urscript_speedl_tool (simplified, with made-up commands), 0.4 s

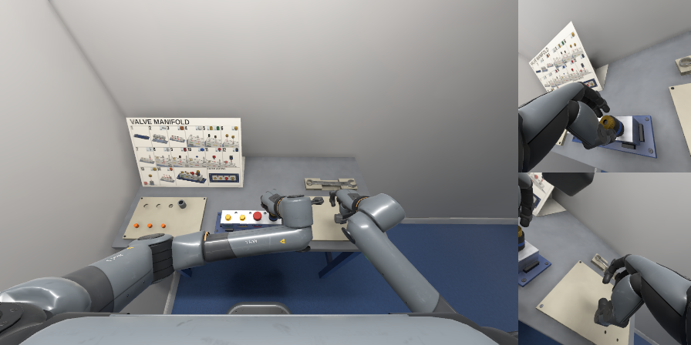R 269 605 307, 0 100 -1, -1 1 100, 16, tips 17 24 107, 26 69 109, 6 44 75, -13 40 66. L 57 627 324, 1 100 1, 52 0 -85, 34, tips 17 -21 123, 26 -72 125, 6 -73 125, -13 -40 67. Base. Head 0 52. Camera 752, 0 78 62, 100 0 0

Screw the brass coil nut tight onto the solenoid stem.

right: speedl(in_tool([0.000, 0.000, 0.000, 0.00, 0.00, 0.00]), a=5)
right: rq_move(212)
right: set_thumb([0.000, 0.000, 0.000])
right: set_index([0.000, 0.000, 0.000])
right: set_middle([0.000, 0.000, 0.000])
right: set_ring([0.000, 0.000, 0.000])
left: speedl(in_tool([0.001, 0.001, -0.001, 0.00, -0.02, -0.05]), a=5)
left: rq_move(163)
left: set_thumb([0.000, 0.000, 0.000])
left: set_index([0.000, 0.000, 0.000])
left: set_middle([0.000, 0.000, 0.000])
left: set_ring([0.000, 0.000, 0.000])
set_base([0.000, 0.000, 0.000])
set_head([0.00, 0.00])
